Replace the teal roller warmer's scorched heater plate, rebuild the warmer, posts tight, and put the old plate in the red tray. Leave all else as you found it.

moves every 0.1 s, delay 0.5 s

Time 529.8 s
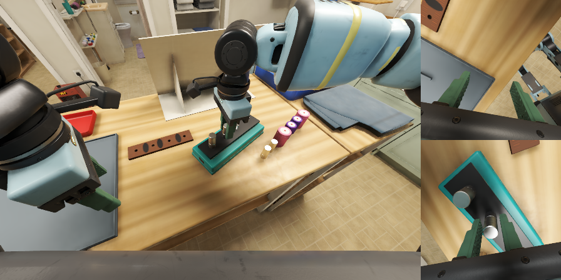C551 R511580317499600500471500596029e584522290 L453566270500600499566499424066e377516266 E500551

R500500500500447499500
R500500500500447500500
R500500500500447500500
R500500500500446500500e500505501
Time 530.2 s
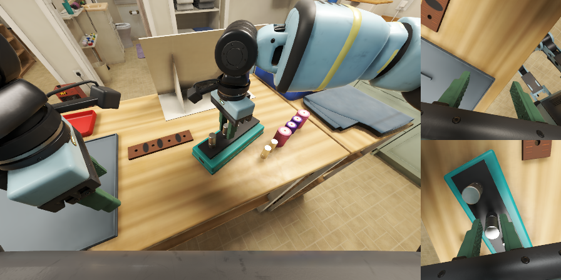C551 R511580317499600500437500578029e584524291 L453566270500600499566499424066e377516266 E500551

R500500500500446499500
R500500500500447500500
R500500500500447500500e499504501
R500500500500446500500
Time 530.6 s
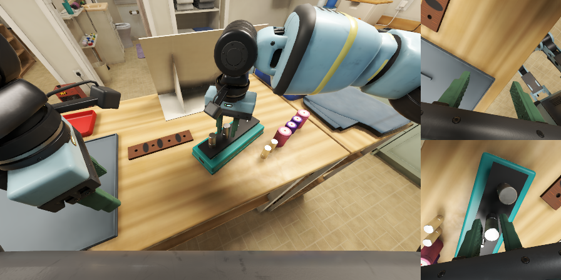C551 R512580316500600500401500510029e585528291 L453566270500600499566499424066e377516266 E500551

R500500500500446500500
R500500500500447500500e499503501
R500500501500447500500
R500500500500447500500
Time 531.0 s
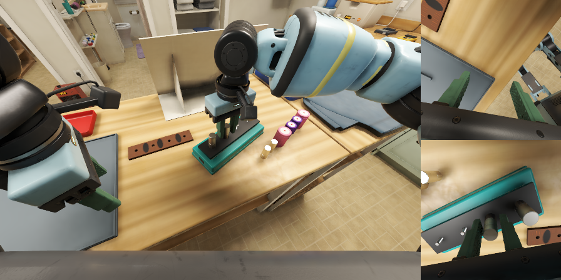C551 R512580316500600500417500444029e585530292 L453566271500600499566499424066e377516266 E500551

R500500500500446500500e501503500
R500500500501446500500
R500500500501447500500
R500501499500447500500
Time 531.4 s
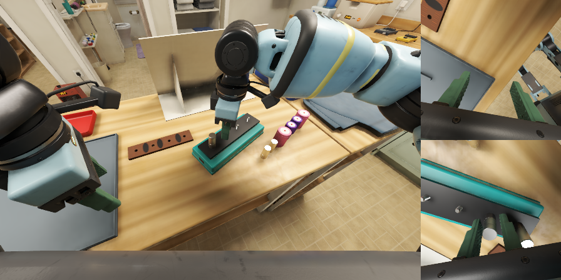C551 R512580317500600500481500402029e585532292 L453566270500600499566499424066e377516266 E500551

R500500500500446500500e498502501
R500500500500446500500
R500499500500447500500
R500500500500447500500e500501500
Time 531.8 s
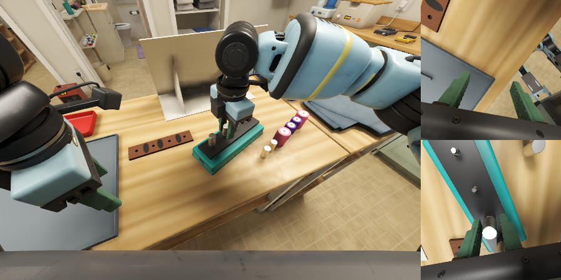C551 R512580317500600501565500424029e585535292 L453566271500600499566499424066e377516266 E500551

R500501501500447500500
R500500501500446500500
R500501500500454500500
R500500500500475500500
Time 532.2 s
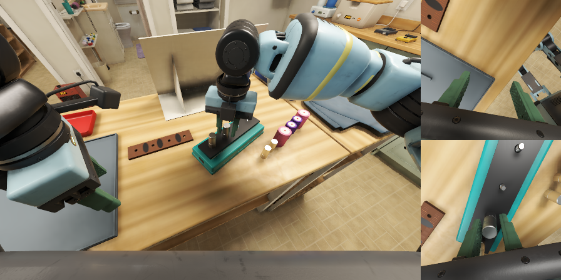C551 R512580317500600500599500483029e585535292 L453566270500600499566499424066e377516266 E500551

hold
hold
R500500500500500500484
hold
